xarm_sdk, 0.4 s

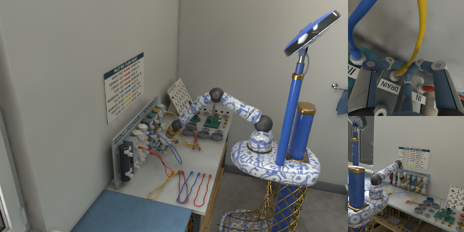R 732 54 67, 54 0 -84, -6 100 -4, 7, tips 0 -16 134, 8 6 130, -4 8 130. Base. Camera 151 1716 1158, 25 -87 -43, -96 -28 2
arm.set_servo_cartesian([731.8, 53.9, 66.6, -177.2, 32.3, -174.8])
arm.set_gripper_position(43)
arm.move_thumb(0.0, -15.9, 133.6)
arm.move_index(8.1, 6.2, 129.6)
arm.move_middle(-4.3, 7.6, 130.1)
base.move(0.0, 0.0, 0.0)

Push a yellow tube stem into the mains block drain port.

arm.set_servo_cartesian([738.0, 54.8, 77.3, -179.1, 31.3, -178.3])
arm.set_gripper_position(84)
arm.move_thumb(0.0, 10.0, 111.7)
arm.move_index(-16.5, -8.9, 103.6)
arm.move_middle(17.1, -10.4, 103.1)
base.move(-0.2, 0.0, 0.0)
